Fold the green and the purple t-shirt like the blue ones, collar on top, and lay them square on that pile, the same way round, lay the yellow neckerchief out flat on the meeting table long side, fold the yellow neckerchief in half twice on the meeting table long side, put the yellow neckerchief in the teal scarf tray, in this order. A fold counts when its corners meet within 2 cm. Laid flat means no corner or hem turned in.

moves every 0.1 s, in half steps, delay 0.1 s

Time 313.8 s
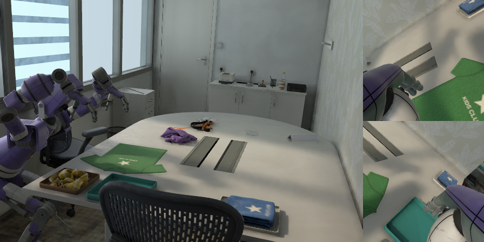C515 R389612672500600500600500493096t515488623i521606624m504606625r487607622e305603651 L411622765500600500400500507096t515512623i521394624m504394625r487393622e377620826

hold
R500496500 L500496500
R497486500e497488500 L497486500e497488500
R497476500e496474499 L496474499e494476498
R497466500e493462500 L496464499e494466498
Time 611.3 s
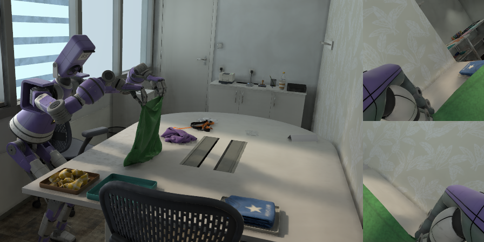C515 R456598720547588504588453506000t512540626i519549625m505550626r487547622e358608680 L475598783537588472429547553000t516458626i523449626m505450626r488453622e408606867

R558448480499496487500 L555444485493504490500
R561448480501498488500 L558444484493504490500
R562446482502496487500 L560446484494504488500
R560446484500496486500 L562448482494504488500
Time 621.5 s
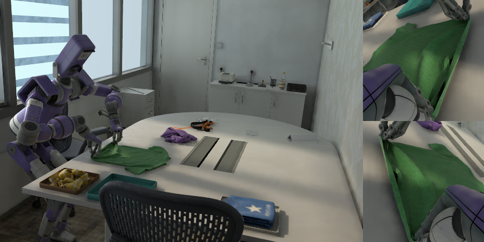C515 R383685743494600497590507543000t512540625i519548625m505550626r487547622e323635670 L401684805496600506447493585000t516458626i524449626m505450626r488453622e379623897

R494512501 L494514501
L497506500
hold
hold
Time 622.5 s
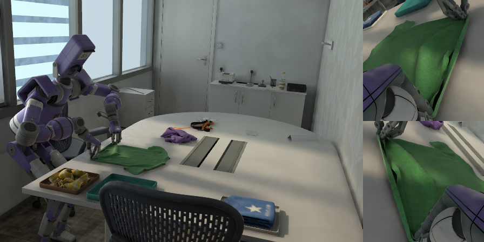C515 R382687743494600497590507543000t512540625i519548625m505550626r487547622e322636671 L399686808496600506447493585001t515460625i521445627m504443625r487443622e377622899

L494498508t500511500i500489499m500494500r501494499
Lt500503500i500496500m500499500
Li500499501
Lt500499500
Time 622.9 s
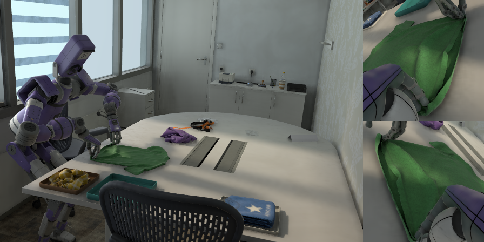C515 R382687743494600497590507543000t512540625i519548625m505550626r487547622e322636671 L398686809496600506447493585034t515478624i521428625m504429625r487429622e375621900

Li500501500
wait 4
L500498500t500499500r500501500
L501490496506502502500r500504500
L501480491513502506500t500493499i500503500m500502500r500505500
L505468486519502511500t500498500i500501500r500502500
L508462486522504513500t500496500i500501500r500502500
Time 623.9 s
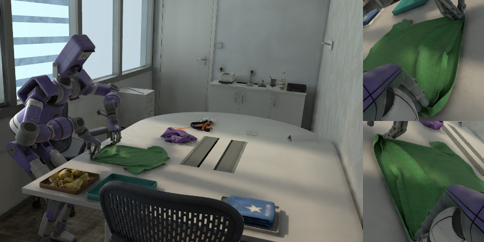C515 R382687743494600497590507543000t512540625i519548625m505550626r487547622e322636671 L398683809494599510448488585030t515475624i521430625m504430625r487433622e378622898

L511464488519500511500t501489498i500506499m500504499r500502500
L515468493514494508500t500499500i500501500m500501500r500499500
L530474499504486501500t499504500i500500501m500501500
L547474499495478494500t499506501i500499501
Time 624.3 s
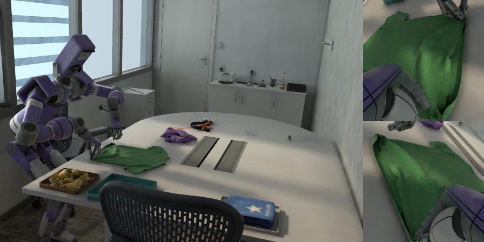C515 R382687743494600497590507543000t512540625i519548625m505550626r487547622e322636671 L400676807486596524449472582019t516467623i521434625m504433625r487434622e387624890

L563478501491474491500
L579478499490474490500e504488501
L587482498490474490500e510488497
L594484498491474489500e513500489
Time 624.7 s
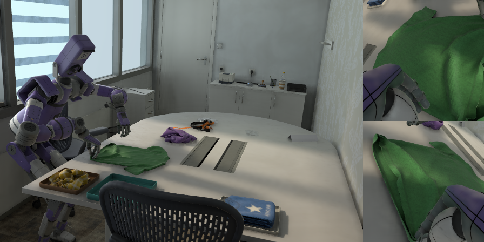C515 R382687743494600497590507543000t512540625i519548625m505550626r487547622e322636671 L413671806487598516434479572025t515473624i521433626m504433625r487433622e388622890

L593488497491476489500e513508485
L594492498490474490500e514508483
L589494499490474490500e515508482
L584496496493474490500e519510477
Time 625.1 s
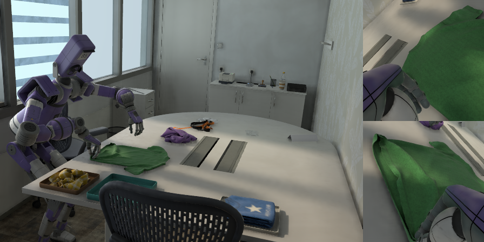C515 R382687743494600497590507543000t512540625i519548625m505550626r487547622e322636671 L434668805492599507420489559025t515473624i521433626m504433625r487432622e391623887

L579500492495472489500
L575504487497472490500
L577510478497472490500
L576514473500472490500
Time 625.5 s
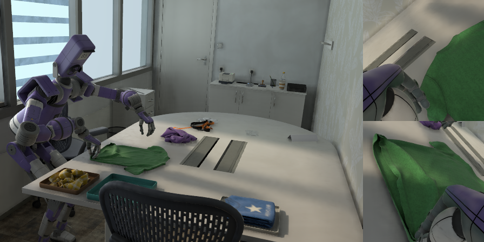C515 R382687743494600497590507543000t512540625i519548625m505550626r487547622e322636671 L452668803497600501409497541025t515473624i521433626m504433625r487432622e396626880

L575520470500472490500
L576524465499472492500e530516433
L573530463499472492500e529514428
L570532464497472490500
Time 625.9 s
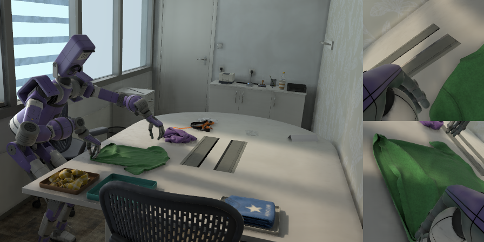C515 R382687743494600497590507543000t512540625i519548625m505550626r487547622e322636671 L469672797503600500402503521025t515473624i521433626m504433625r487432622e403630866

L560528471499476492500
L545522478500482493500
L524512487
hold
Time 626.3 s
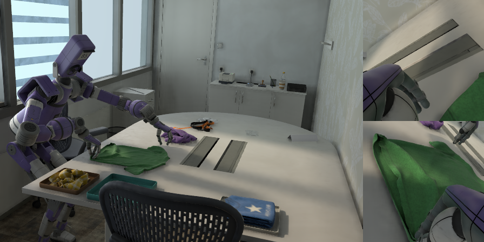C515 R382687743494600497590507543000t512540625i519548625m505550626r487547622e322636671 L482677791507600500400507505025t515473624i521433626m504433625r487432622e408633852

hold
L500502500
hold
hold
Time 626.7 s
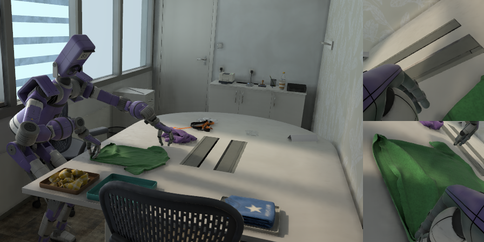C515 R382687743494600497590507543000t512540625i519548625m505550626r487547622e322636671 L484678790508600500400508503025t515473624i521433626m504433625r487432622e408633851

L501508498
L501516498499500502500
L503526500499498504500
L504530501501498506500
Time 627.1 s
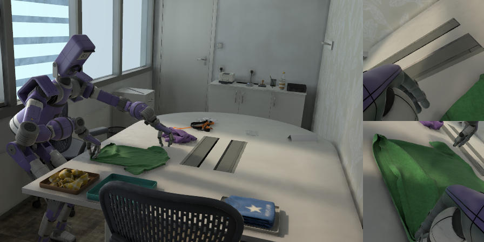C515 R382687743494600497590507543000t512540625i519548625m505550626r487547622e322636671 L484680790508600500400508503025t515473624i521433626m504433625r487432622e407634850

L503532500
L500532500
L500526503
L502520501
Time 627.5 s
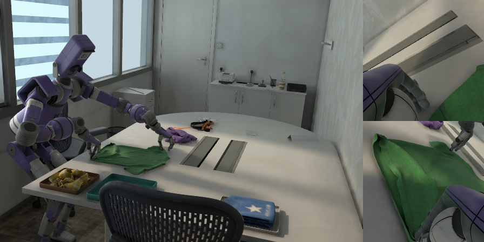C515 R382687743494600497590507543000t512540625i519548625m505550626r487547622e322636671 L484686790505600500400505502025t515473624i521433626m504433625r487432622e407636848

hold
L500506500
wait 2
Lt501497500i500504499m500502500r500503500
Lt501495500i500506499m500504500r500505500
